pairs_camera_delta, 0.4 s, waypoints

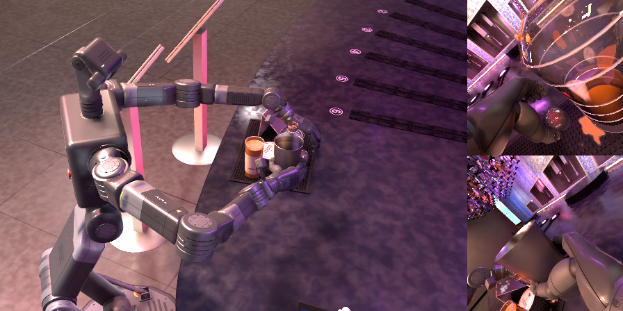R 167 17 1717, 2 -47 88, 100 0 -2, 65, tips 17 7 124, 20 88 125, 3 87 125, -13 86 122, -28 84 109. L 257 -28 1990, 14 82 56, -93 -8 35, 71, tips 15 -3 125, 21 -90 125, 4 -89 125, -12 -90 122, -27 -89 109. Camera 2239, 3 -79 -61

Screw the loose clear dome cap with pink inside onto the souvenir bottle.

R: position x=+0 y=+0 z=+0 grip=-15 thumb thumb_x=+1 thumb_y=+46 thumb_z=-11 index index_x=+0 index_y=-27 index_z=-3 middle middle_x=+0 middle_y=-14 middle_z=-2 ring ring_x=+1 ring_y=-6 ring_z=-1 little little_x=+0 little_y=-3 little_z=+0 | L: position x=-1 y=+27 z=+21 rotation rx=+0.0 ry=-0.2 rz=-0.2 grip=-10 thumb thumb_x=+0 thumb_y=-3 thumb_z=+0 index index_x=+0 index_y=+4 index_z=+0 middle middle_x=+0 middle_y=+3 middle_z=+0 ring ring_x=+0 ring_y=+3 ring_z=+0 little little_x=+0 little_y=+0 little_z=+0
